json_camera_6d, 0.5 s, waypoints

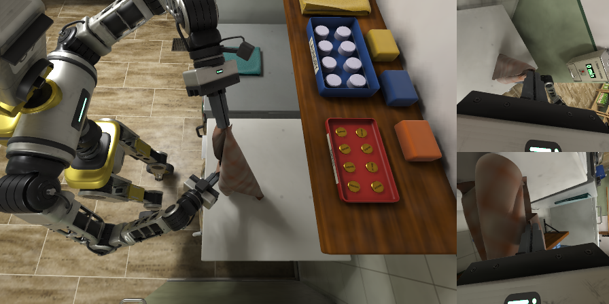R -36 76 739, 56 -54 63, -81 -53 26, 2. L -13 -68 471, 20 88 43, -68 44 -59, 2. Camera 1701, 1 -37 -93
{"right": {"position": [-0.036, 0.076, 0.739], "rotation": [-0.195, 0.650, 0.735, -0.808, -0.531, 0.255], "gripper": 0.002}, "left": {"position": [-0.013, -0.068, 0.471], "rotation": [0.709, 0.167, -0.685, -0.675, 0.441, -0.591], "gripper": 0.002}}

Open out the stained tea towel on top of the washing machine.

{"right": {"position": [-0.035, 0.085, 0.679], "rotation": [-0.085, 0.760, 0.645, -0.779, -0.453, 0.432], "gripper": 0.003}, "left": {"position": [-0.038, -0.120, 0.464], "rotation": [0.902, -0.018, -0.431, -0.378, 0.451, -0.809], "gripper": 0.000}}
